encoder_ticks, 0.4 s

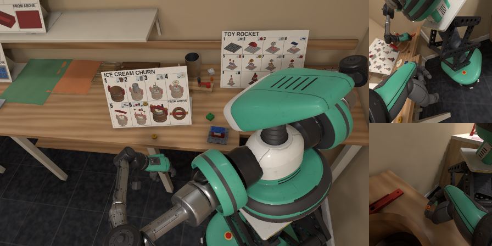R joints 93 74 -109 129 103 -107 -94, 217 -319 47, -16 -47 -87, -95 32 0, 3, tips 15 34 124, 16 59 125, 6 44 64, -10 41 57, -22 41 52. L joints 60 110 -61 129 133 -74 -94, 275 316 121, 0 0 -100, 26 97 0, 29, tips 15 -16 124, 15 -77 125, 6 -43 74, -10 -40 66, -22 -39 59. Torso joints 206. Base. Camera -219 371 1076, 57 -21 -79, -49 -86 -12
3108,2893,810,3516,3220,832,981,3,15,34,124,16,59,125,6,44,64,-10,41,57,-22,41,52,2726,3300,1356,3516,3559,1210,977,29,15,-16,124,15,-77,125,6,-43,74,-10,-40,66,-22,-39,59,206,0,0,2048

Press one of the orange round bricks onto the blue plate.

3155,2899,876,3518,3354,805,1082,0,16,46,120,18,47,121,6,45,62,-10,42,56,-22,42,51,2725,3299,1356,3515,3559,1210,977,30,15,-16,124,15,-77,125,6,-44,73,-10,-40,66,-21,-39,59,206,0,0,2048
